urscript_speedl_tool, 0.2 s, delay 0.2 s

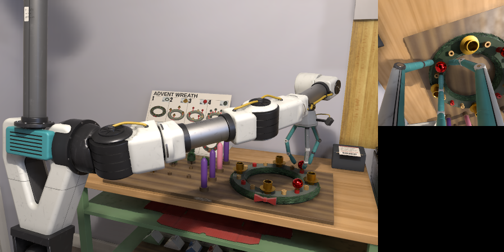R 416 445 1147, 2 100 2, -93 3 -38, 46, tips 0 -30 199, 25 15 199, -25 15 199. Base. Camera 1371, 0 25 97, 100 1 0

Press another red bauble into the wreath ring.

speedl(in_tool([-0.053, 0.092, -0.158, -0.03, 0.04, -0.09]), a=5)
rq_move(187)
set_thumb([0.000, 0.000, 0.000])
set_index([0.000, 0.000, 0.000])
set_middle([0.000, 0.000, 0.000])
set_base([0.000, 0.000, 0.00])
